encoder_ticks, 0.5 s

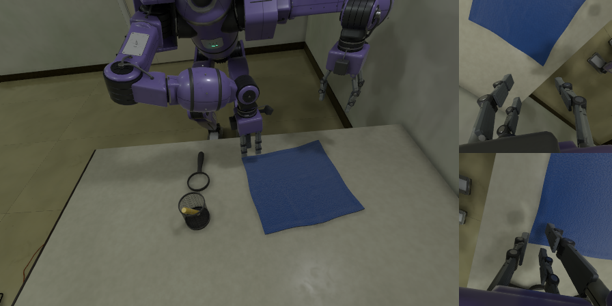R joints 130 36 -92 108 -99 77 2, 525 119 66, 0 0 -100, 98 18 0, 28. L joints 3 90 55 122 95 -99 -2, 497 410 232, 0 0 -100, -57 -82 0, 78. Torso joints 9. Camera 1144 109 702, -68 -8 -73, 1 99 -11
3528,2459,1002,3280,918,2920,2068,28,2082,3075,2675,3432,3129,918,2027,78,9

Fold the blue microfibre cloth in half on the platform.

3528,2460,1002,3279,918,2920,2068,28,2060,3072,2540,3483,3044,1052,1834,48,9
